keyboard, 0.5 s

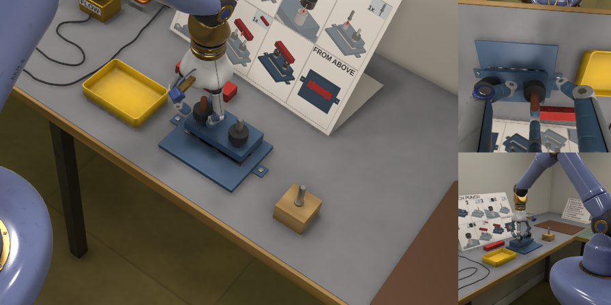R 33 1032 930, 0 100 0, -46 0 89, 44, tips 0 -30 146, 26 15 146, -26 16 146. Base. Camera 1104, 6 78 63, 100 -8 0

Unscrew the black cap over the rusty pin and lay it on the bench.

> d1 s1 e64 z2 index 0 0 1
